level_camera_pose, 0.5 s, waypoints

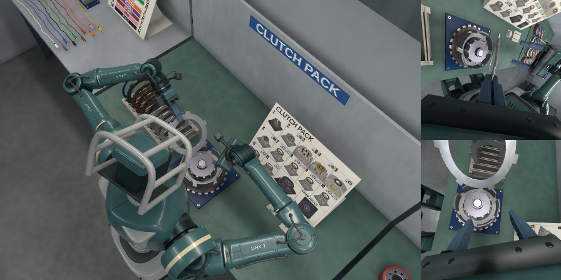R 31 1231 620, -32 84 45, 53 -24 82, 72. L -125 1177 741, 44 71 -55, 45 -70 -55, 2. Base. Camera 2328, -1 88 48, 100 1 0
R508808405468584545553476582072 L469794435544571445545430445002 B500500500

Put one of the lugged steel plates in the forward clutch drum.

R484802420457572554546466582072 L469794435544571445545430445000
